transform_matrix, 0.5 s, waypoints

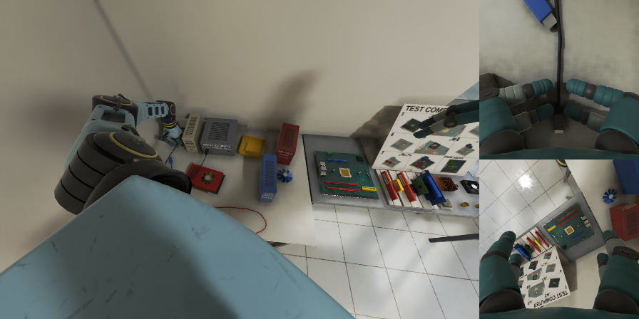R 554 -173 426, 0 0 -100, 0 100 0, 112, tips 19 -66 131, 19 66 131, -19 66 131, -19 -66 131. L 287 635 -2, -17 -6 -98, -34 94 0, 14, tips 19 15 108, 19 -14 108, -19 -14 108, -19 14 108. Base. Head 40 58. Camera 107 46 689, 40 34 -85, 64 -77 0
right matrix: -1.000 0.000 -0.002 0.554 0.000 1.000 -0.002 -0.173 0.002 -0.002 -1.000 0.426; gripper: 0.112; thumb: 0.019 -0.066 0.131; index: 0.019 0.066 0.131; middle: -0.019 0.066 0.131; ring: -0.019 -0.066 0.131
left matrix: -0.924 -0.344 -0.165 0.287 -0.338 0.939 -0.063 0.635 0.177 -0.003 -0.984 -0.002; gripper: 0.014; thumb: 0.019 0.015 0.108; index: 0.019 -0.014 0.108; middle: -0.019 -0.014 0.108; ring: -0.019 0.014 0.108
base: 0.000 0.000 0.000
head: 0.698 1.013

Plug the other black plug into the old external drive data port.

right matrix: -1.000 0.000 -0.002 0.554 0.000 1.000 -0.001 -0.173 0.002 -0.001 -1.000 0.426
left matrix: -0.924 -0.344 -0.164 0.288 -0.339 0.939 -0.059 0.636 0.174 0.001 -0.985 -0.005; gripper: 0.006; thumb: 0.019 0.011 0.109; index: 0.019 -0.011 0.109; middle: -0.019 -0.011 0.109; ring: -0.019 0.011 0.109
